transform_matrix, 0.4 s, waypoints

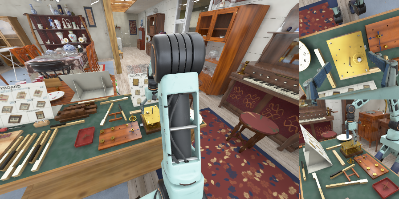R 489 -114 125, -1 0 -100, 6 100 0, 130. Base. Camera 2 103 603, 76 -30 -58, -37 -93 0
matrix: -0.998 0.059 -0.011 0.489 0.059 0.998 0.001 -0.114 0.011 0.000 -1.000 0.125; gripper: 0.130
base: 0.000 0.000 0.000

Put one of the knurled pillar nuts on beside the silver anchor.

matrix: -0.999 0.050 -0.007 0.490 0.050 0.999 0.000 -0.108 0.007 0.000 -1.000 0.179; gripper: 0.060
